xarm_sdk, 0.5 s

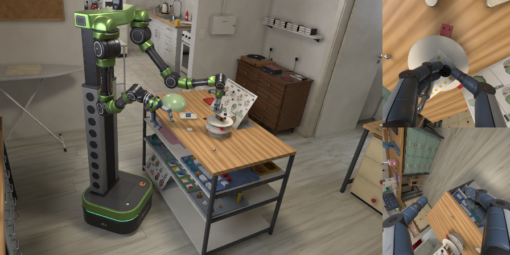R 505 -362 327, 62 -12 -78, -78 -1 -62, 72, tips 0 -45 145, 12 44 147, -12 44 147. L 666 292 186, 0 -7 -100, -4 100 -7, 16, tips 0 17 144, 12 -15 145, -12 -18 146. Base. Camera 1010 -1755 1093, -22 86 -47, 95 29 9
right.set_servo_cartesian([504.8, -361.7, 326.8, -141.3, -5.5, -94.0])
right.set_gripper_position(486)
right.move_thumb(0.0, -45.0, 145.1)
right.move_index(11.5, 44.1, 146.6)
right.move_middle(-11.5, 44.4, 146.8)
left.set_servo_cartesian([666.3, 291.7, 185.9, -175.8, -0.4, -177.6])
left.set_gripper_position(111)
left.move_thumb(0.0, 17.3, 143.8)
left.move_index(11.5, -14.9, 145.2)
left.move_middle(-11.5, -17.7, 146.2)
base.move(0.0, 0.0, 0.0)

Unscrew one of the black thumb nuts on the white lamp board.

right.set_servo_cartesian([504.8, -361.6, 326.8, -141.3, -5.6, -94.0])
right.set_gripper_position(490)
right.move_thumb(0.0, -45.0, 145.2)
right.move_index(11.5, 44.2, 146.5)
right.move_middle(-11.5, 44.8, 146.8)
left.set_servo_cartesian([669.1, 291.0, 186.9, -175.7, 0.1, -232.3])
left.set_gripper_position(125)
left.move_thumb(0.0, 18.4, 142.9)
left.move_index(11.5, -16.4, 144.4)
left.move_middle(-11.5, -18.2, 145.9)
base.move(0.1, 0.0, 0.0)
